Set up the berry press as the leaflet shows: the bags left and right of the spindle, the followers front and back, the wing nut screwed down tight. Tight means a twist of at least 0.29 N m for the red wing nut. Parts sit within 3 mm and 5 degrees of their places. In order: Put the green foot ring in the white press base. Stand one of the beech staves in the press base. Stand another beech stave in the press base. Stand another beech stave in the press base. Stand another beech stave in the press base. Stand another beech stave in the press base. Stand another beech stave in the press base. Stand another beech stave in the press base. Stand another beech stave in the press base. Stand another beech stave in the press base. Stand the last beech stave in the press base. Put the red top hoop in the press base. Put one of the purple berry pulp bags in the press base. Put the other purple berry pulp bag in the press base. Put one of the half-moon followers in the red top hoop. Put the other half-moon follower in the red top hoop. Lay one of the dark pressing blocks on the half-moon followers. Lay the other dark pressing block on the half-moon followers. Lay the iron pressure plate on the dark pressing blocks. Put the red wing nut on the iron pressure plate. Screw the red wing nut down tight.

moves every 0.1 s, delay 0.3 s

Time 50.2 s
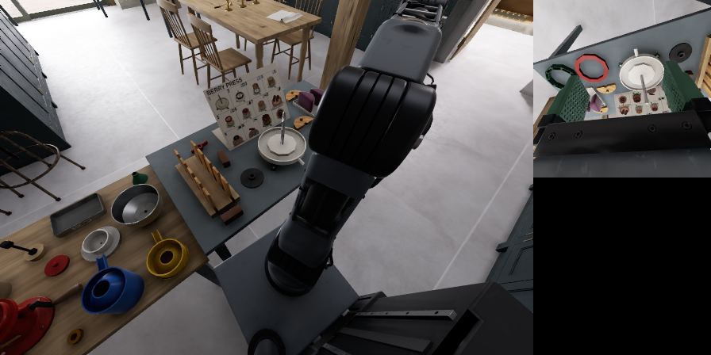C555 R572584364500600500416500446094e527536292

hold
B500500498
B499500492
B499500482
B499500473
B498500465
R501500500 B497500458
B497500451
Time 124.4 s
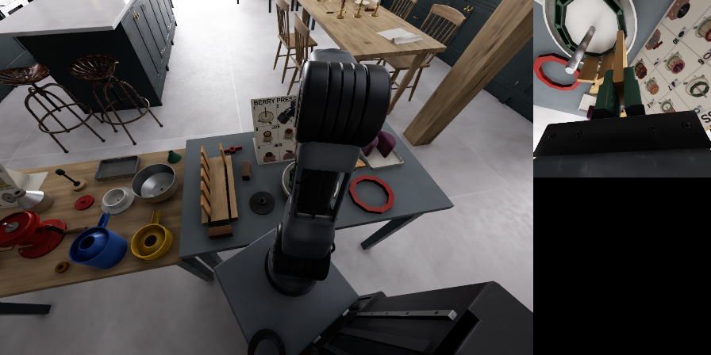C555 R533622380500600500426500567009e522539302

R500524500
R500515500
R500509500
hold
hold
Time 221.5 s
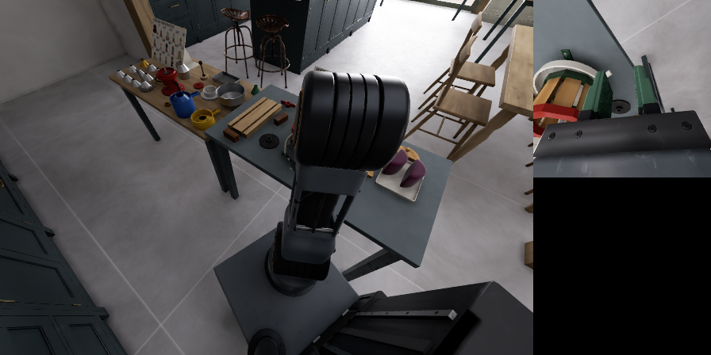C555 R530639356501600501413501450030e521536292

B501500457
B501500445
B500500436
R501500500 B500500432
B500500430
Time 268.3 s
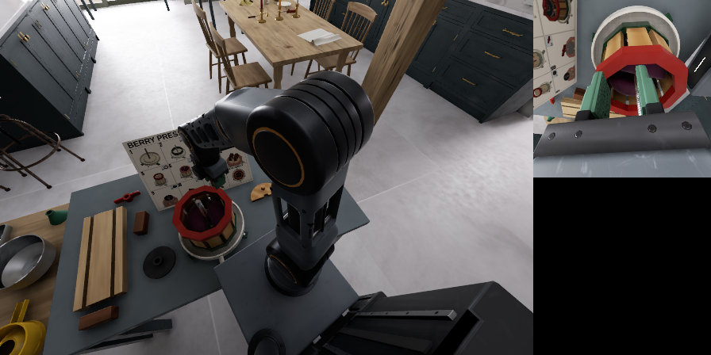C555 R462632337499600499572500430034e511536287

R522524517501533500500
R522529516501533499500
R522532517500533499500
R522534517500532500500
R522534517500532500500
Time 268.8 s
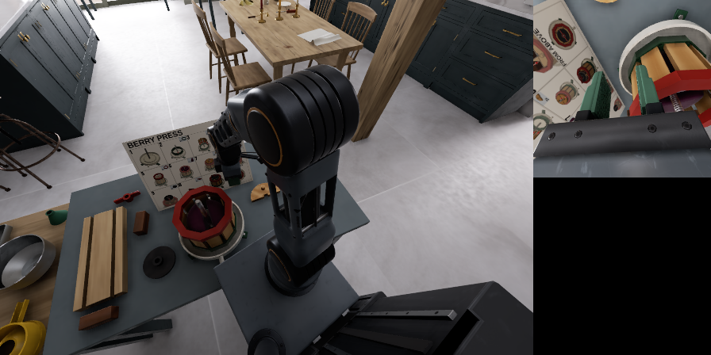C555 R474643347499600500517500401034e509537294

R522535516500532499500
R522535516501532499500
R521533516501531499500
R519529514500528500500
R514524511500522500500
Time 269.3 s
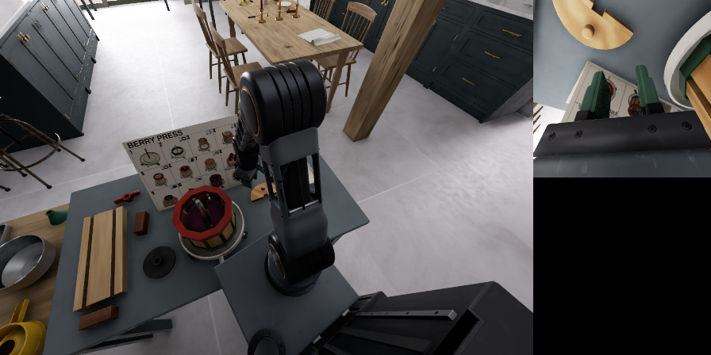C555 R486662356499600499455499411034e506543311

R510518509501516500500
R506511505501510500500
R504506503500505500500
R502503502500502499500
hold
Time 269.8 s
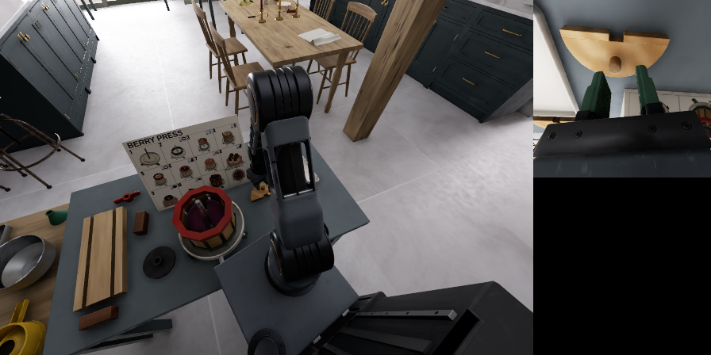C555 R496677363500600500419500441034e506552325

R499500500500500500500
hold
hold
hold
R501502500
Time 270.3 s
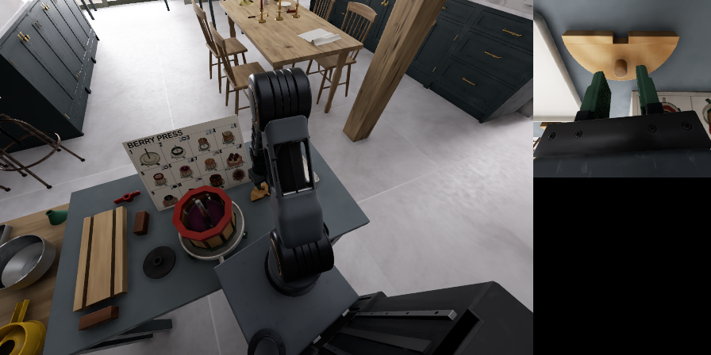C555 R497679364500600500416500445034e506553327

R501504500
R501505500
R501505500
R500505500
R500506500
R500506500
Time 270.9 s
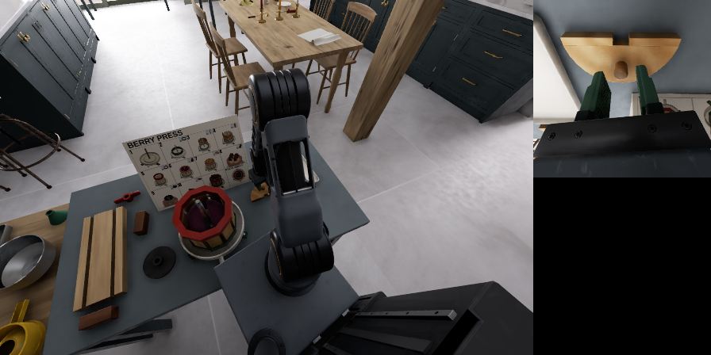C555 R497680364500600500416500445034e506554328

R500505501
R500504500
R500505500
R500505500
R500505500
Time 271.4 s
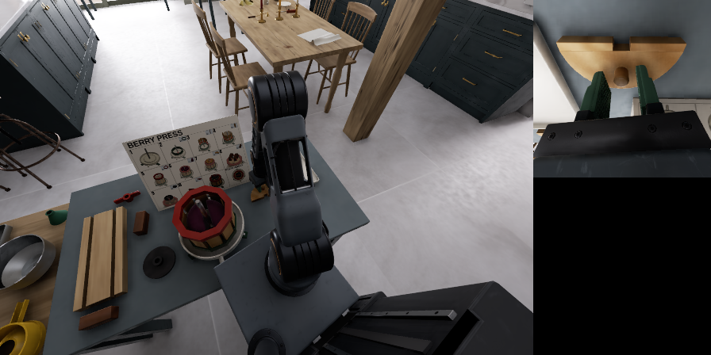C555 R497683364500600500416500445034e505556330

hold
hold
R500500500500500500466
hold
hold
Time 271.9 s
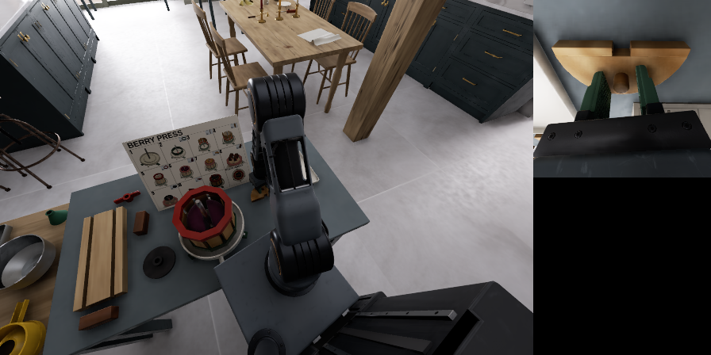C555 R497686364500600500416500445034e505558332

hold
hold
hold
hold
hold
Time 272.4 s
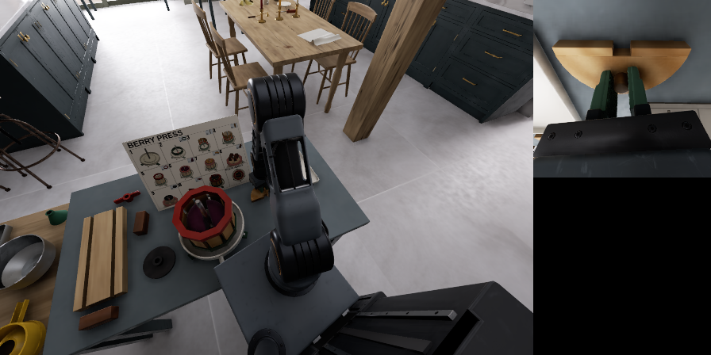C555 R497686364500600500416500445017e505558332

R499490500
R498480499
R495469496
R492462494
R488457492
R484454489
R482454488
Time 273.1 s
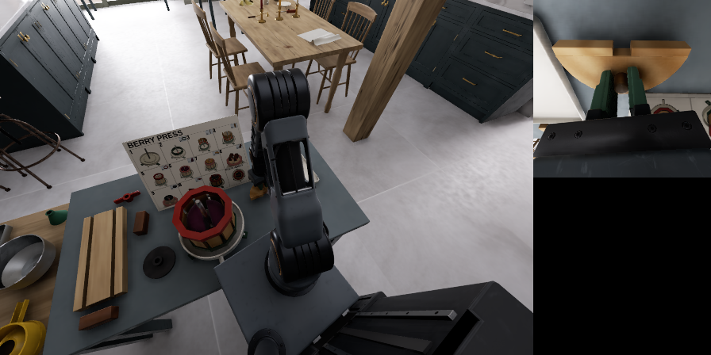C555 R496678363500600500416500445017e506552326

R482455488
R482455488
R481454487500499500500
R478456485
R474460484
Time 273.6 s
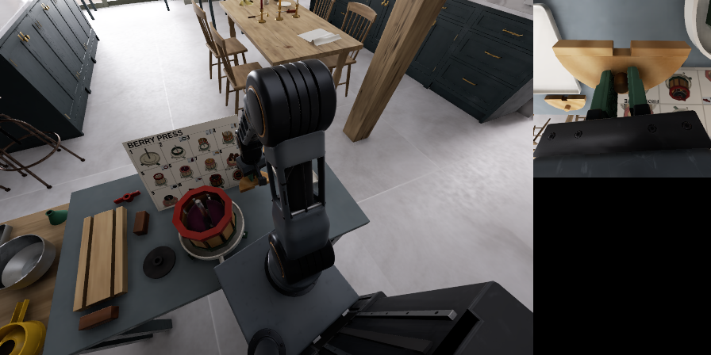C555 R487653357500600500416501445017e508540305

R469466481
R464471478
R462474476499499501500
R461476475
R462477476
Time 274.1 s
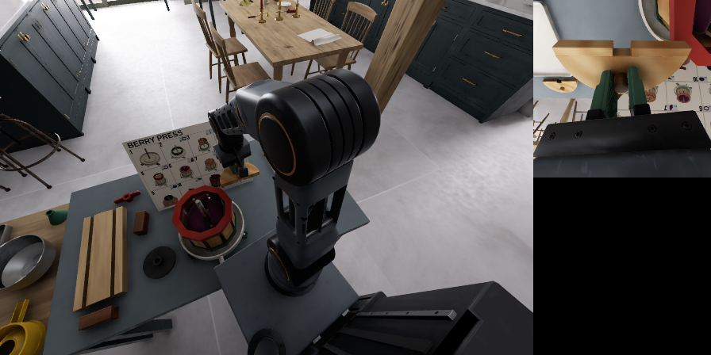C555 R474630348501600501417501445017e513536288

R462480476
R465496478
R470515481500499500500
R481530490
R493538497
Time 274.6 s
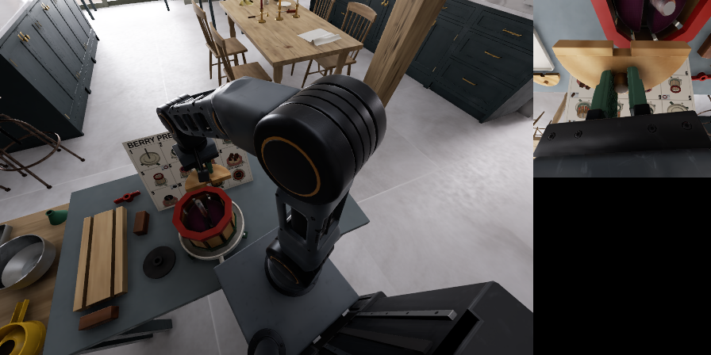C555 R453617335500600501417500444017e513535284

R499535500
R500526500
R500515499
R500508500
R500504500
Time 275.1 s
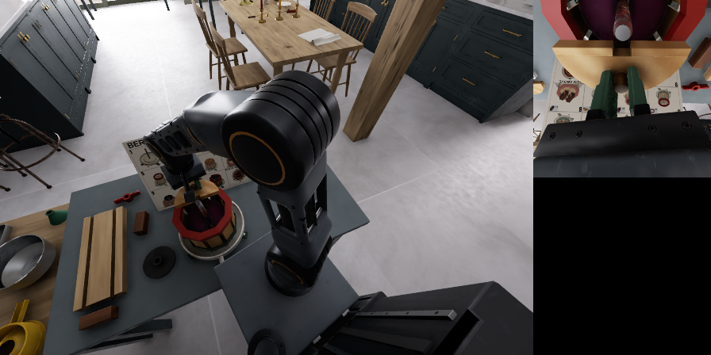C555 R445632330500600501418500443017e504537289

hold
hold
hold
R501500499
R502500497
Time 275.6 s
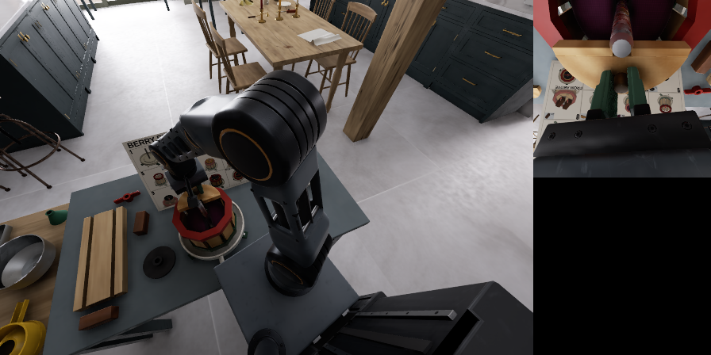C555 R445637330500600501418500443017e502538290

R502500496
R502501496499500500500
R502502495
R502501495
R502502496
R501504498
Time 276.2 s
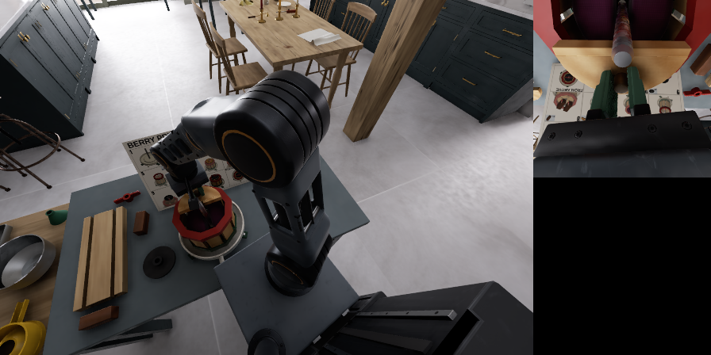C555 R446637328500600500418500443017e503537290

R500505499
R500505499
R500505500
R500504500
R500504500
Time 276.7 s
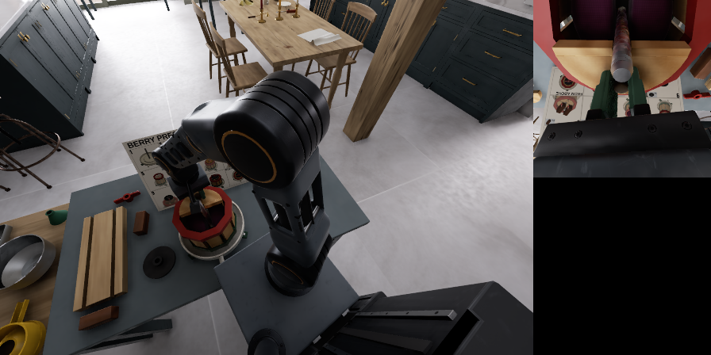C555 R446639327500600500418500443017e503537290

R500505500
R500505501
R501505500
R501505500
R500505500
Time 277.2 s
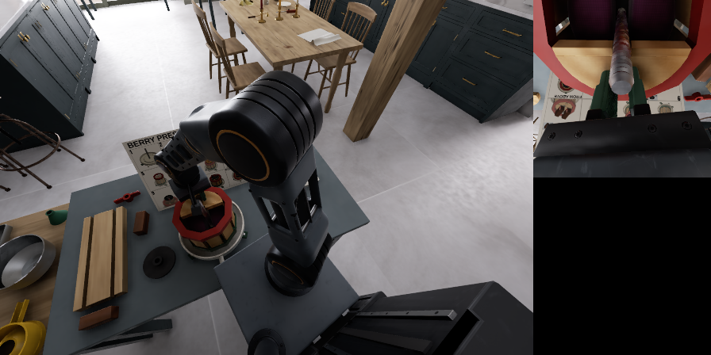C555 R446642327500600500418500443017e501538291

R500505500
R500505500
R500505500
R500504500
R500504500
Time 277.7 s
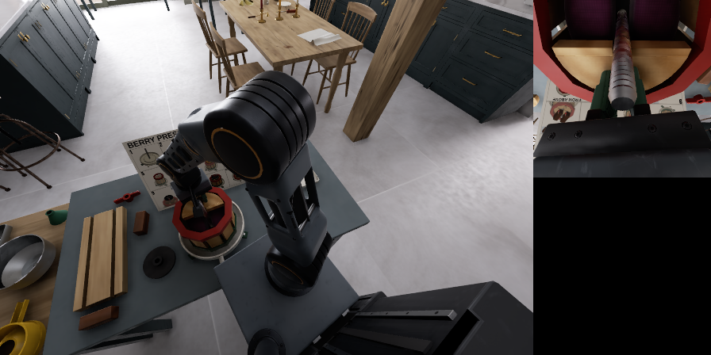C555 R447645327500600500418500443017e499539292

R500505500
R500505500
R500505500
R500503500
R500501500
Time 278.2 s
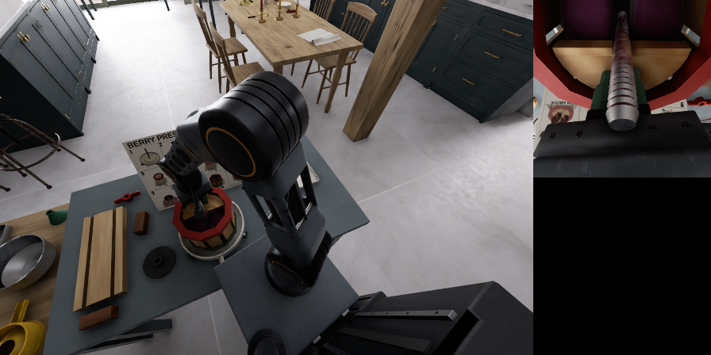C555 R447648327500600500418500443017e498539293

hold
hold
R500501500500500500515
R500501500500500500506
hold
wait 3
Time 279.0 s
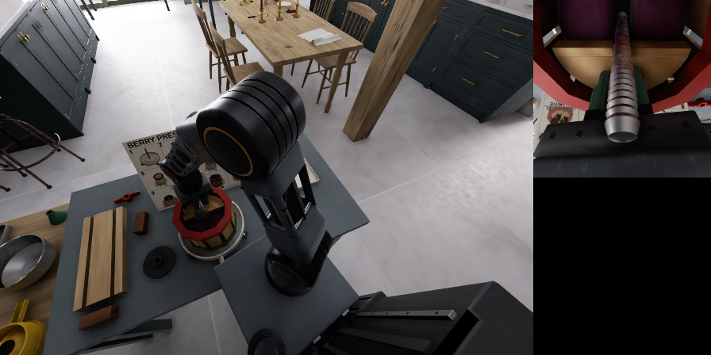C555 R446649327500600500418500443024e497540293

hold
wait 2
R500490500
R501478501
R504467504
R508463509500501500511
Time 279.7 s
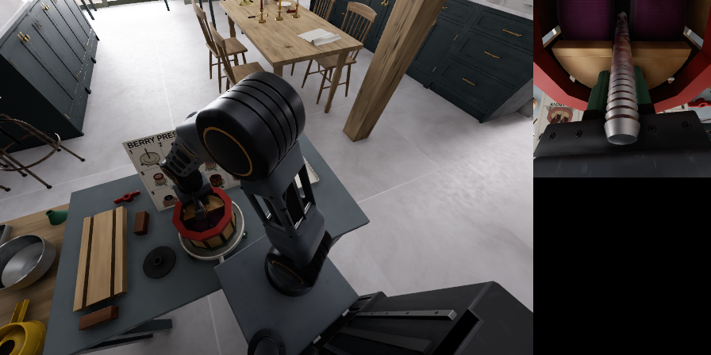C555 R446649327500600500418500443023e497540293

R519477522
R530497534500502500500
R534511540500503499500
R534516541500502499500
R534518541500502500500
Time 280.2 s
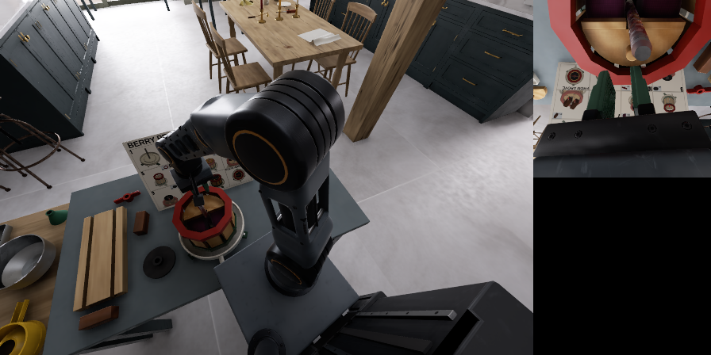C555 R451634332500600500417500444023e506537289

R534519541501502500500
R533521542501502499500
R531521543500502499500
R529521543500503500500
R529521544501503500500
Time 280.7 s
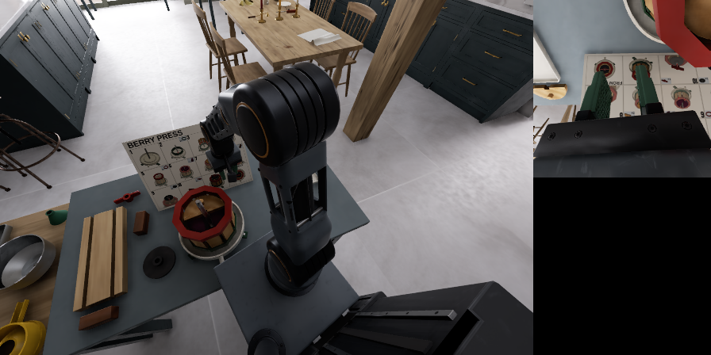C555 R470642353499600499415499448034e506539299

R528521545501502499500
R526522547501502499500
R525523547501502500500
R524523546501502500500
R522523546501502500500
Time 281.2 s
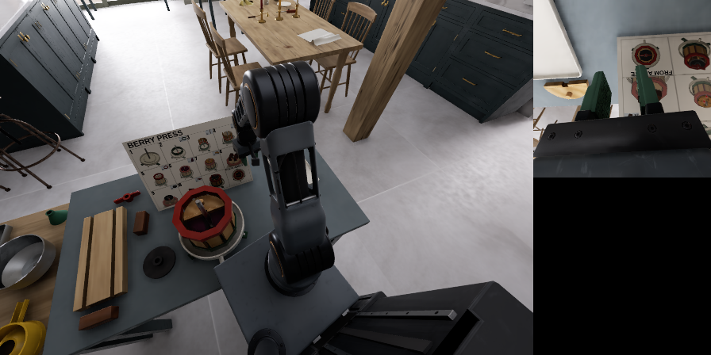C555 R486653377500600499413499451034e506547318

R520524547501503499500
R520524547
R519524546501502500500
R518523545500502500500
R516522543500502500500
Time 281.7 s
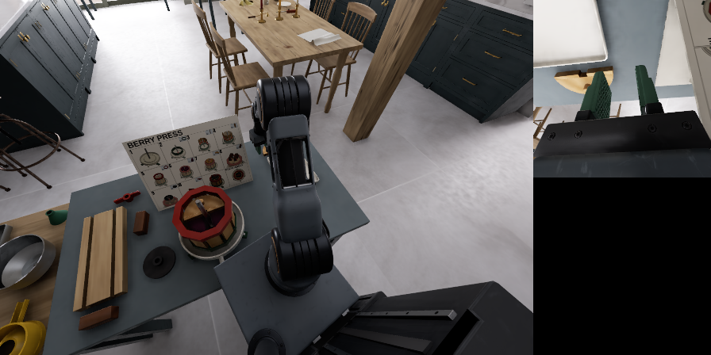C555 R498665403500600500411500455034e509562337

R512519534501502500500
R509515525
R506510516
R503506509
R501503504
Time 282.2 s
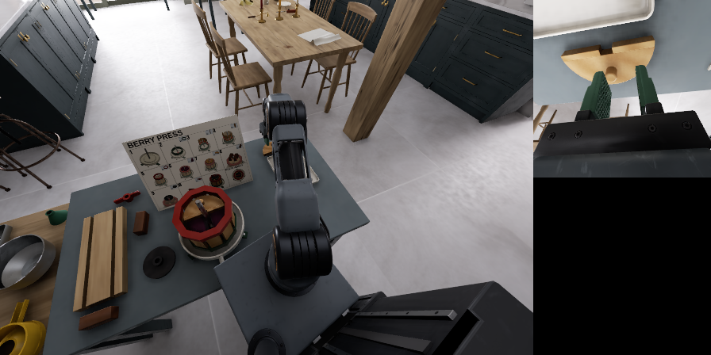C555 R507676425500600499409500459034e513585351

hold
hold
hold
hold
R500502500
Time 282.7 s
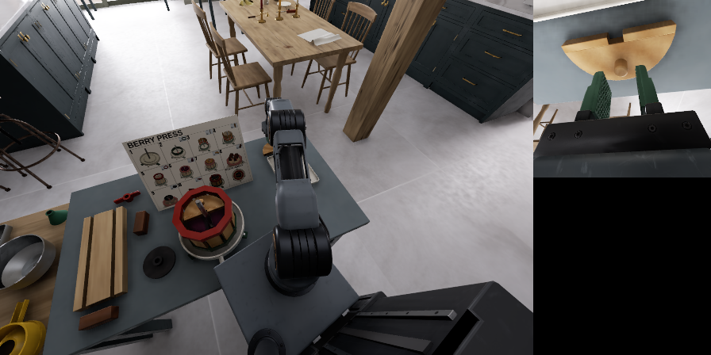C555 R509679430500600500409500459034e514592354

R501504500
R501506500
R501505500
R501505500
R501505500
R500505500
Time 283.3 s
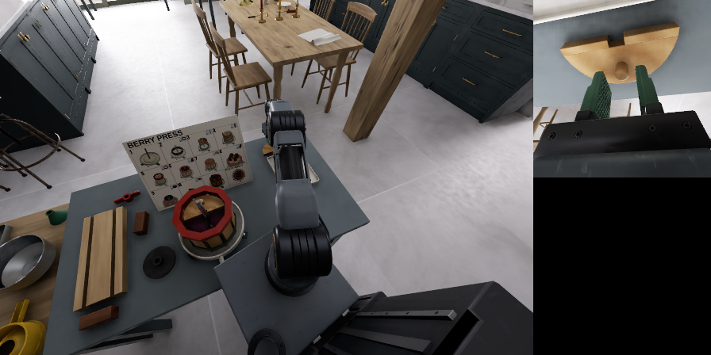C555 R509681430500600500409500459034e514593354

R499505500
R499506500
R500505500
R500505500
R500505500
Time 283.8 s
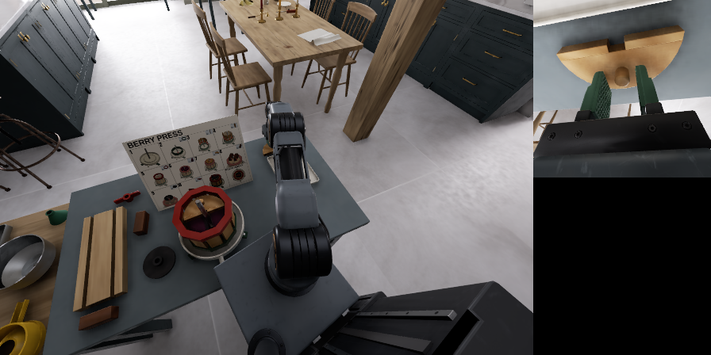C555 R509684430500600500409500459034e514595355

hold
hold
R500500500500500500466
hold
hold
